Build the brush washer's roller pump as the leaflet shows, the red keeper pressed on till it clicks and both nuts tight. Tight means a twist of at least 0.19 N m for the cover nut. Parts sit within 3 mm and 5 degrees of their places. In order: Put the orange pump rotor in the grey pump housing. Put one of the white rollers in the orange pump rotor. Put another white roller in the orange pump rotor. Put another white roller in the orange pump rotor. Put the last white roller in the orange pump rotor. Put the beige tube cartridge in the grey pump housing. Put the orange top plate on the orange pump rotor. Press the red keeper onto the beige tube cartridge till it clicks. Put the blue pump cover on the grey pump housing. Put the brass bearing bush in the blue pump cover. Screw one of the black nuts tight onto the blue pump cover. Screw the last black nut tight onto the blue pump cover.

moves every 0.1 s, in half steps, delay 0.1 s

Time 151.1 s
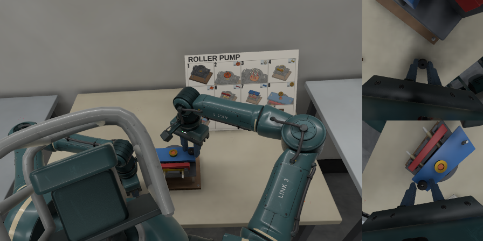C544 R496673390500600499413501549035e558613348 L446700369500600500538500407023e373643386

R500500500500378500500
R500500500500378500500
R500500500500378500500
R502500501500380500500
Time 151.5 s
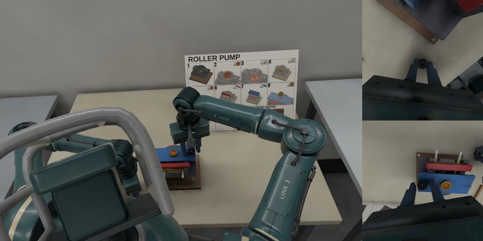C544 R496673390500600499407500462035e559617349 L446700369500600500538500407023e373643386

R502500501500378500500e503514503
R500500500499378502500
R500500500500378500500
R500500500500378500500
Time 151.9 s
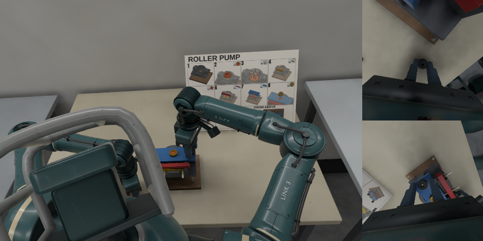C544 R496673390500600499472499404035e559621350 L447700369500600500538500407023e373643386

R498500499500380500500
R500500500500380500500e501512503
R500502500499378502500
R500500500500378500500
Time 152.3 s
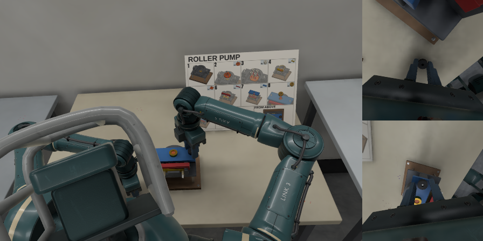C544 R496673390500600499557499418035e560624351 L447700369500600500538500407023e373643386

R500500500500378500500
R500500500500386500500
R500500500500428500500
R500500500
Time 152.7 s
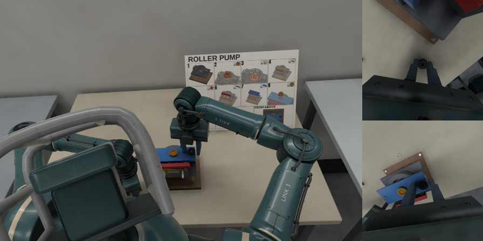C544 R496673390500600499599500487035e560627351 L447700369500600500538500407023e373643386

R500500500500496500500
Re501492498
hold
hold
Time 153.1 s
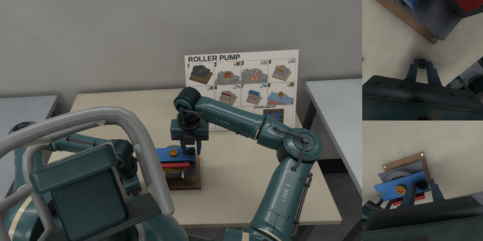C544 R496673390500600499600500492035e560627351 L447700369500600500538500407023e373643386

R500500500500512500482
R500500500500528500500
R500500500500564500500
R500500500500600500500
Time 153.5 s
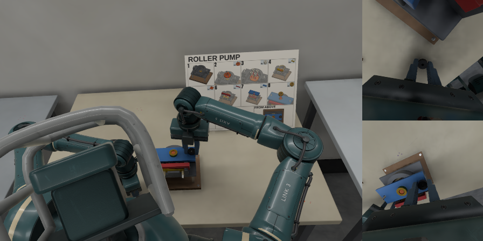C544 R496673390500600499595500469023e560626351 L447700369500600500538500407023e373643386

R500500500500616500500
R500500500500620500494
R500500500500620500500
R500500500500618500500e497480497
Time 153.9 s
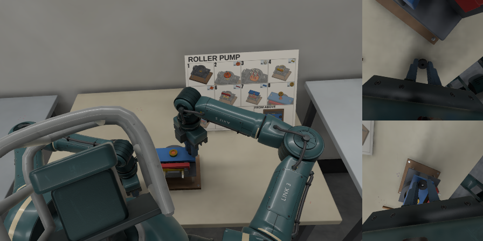C544 R496673390500600499548499412022e560625351 L447700369500600500538500407023e373643386

R500500500500618500500
R500500500500618500500
R500500500500620500500
R500500500500622500500
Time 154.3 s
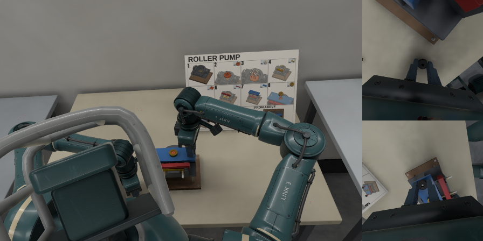C544 R496673390500600500453500412022e560621350 L447700369500600500538500407023e373643386

R500500500498620499500
R500500500498620499500e495480496
R500500500500618500500
R500500500500618500500
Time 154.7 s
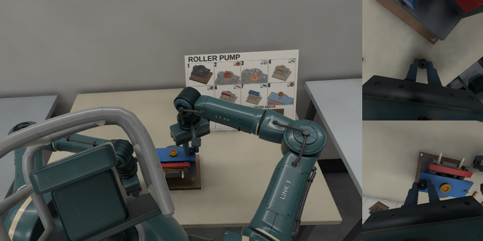C544 R496673390500600499405500469022e559618349 L447700369500600500538500407023e373643386

R500500500498620499500
R500500500498618499500e491474495
R500500500501620498500
R500502500501620498500
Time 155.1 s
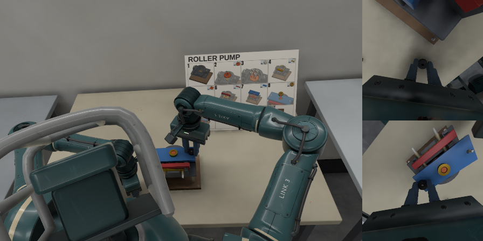C544 R496673390500600499415500553022e558613348 L447700369500600500538500407023e373643386

R500502500498618499500
R500502500498618499500
R498502499498618499500
R498502499499612497500
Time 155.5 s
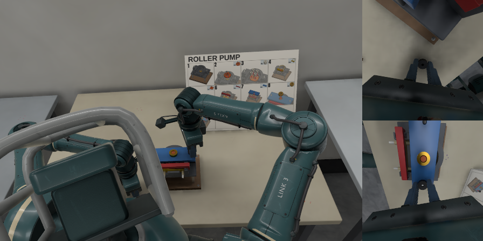C544 R496673390500600500487500599022e557608347 L447700369500600500538500407023e373643386

R498502499498570499500
R500502500500516500515
R500502500500454500512
R500500500500404500500
